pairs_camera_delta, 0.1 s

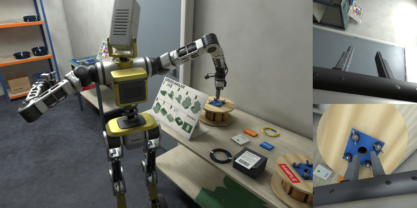R 419 -52 1507, 2 89 45, 14 -45 88, 26. L -673 -180 1466, 7 -45 89, -2 -89 -45, 50. Base. Camera 1620, -2 -89 -46

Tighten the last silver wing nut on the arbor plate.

R: position x=-1 y=+18 z=-28 rotation rx=+0.2 ry=+5.9 rz=+3.0 | L: position x=+0 y=+0 z=+0 | base forward=+0 left=+0 turn_left=+0.0
